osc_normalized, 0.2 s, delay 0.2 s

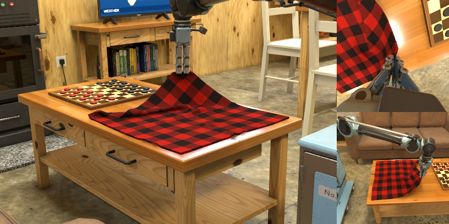R -46 -988 591, 0 -3 -100, -60 -80 3, 4. Camera 1083 277 903, -62 -74 -27, -76 65 -3

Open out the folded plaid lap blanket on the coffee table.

[-0.157, -0.089, -0.213, -0.213, 0.062, -0.063, 1.00]
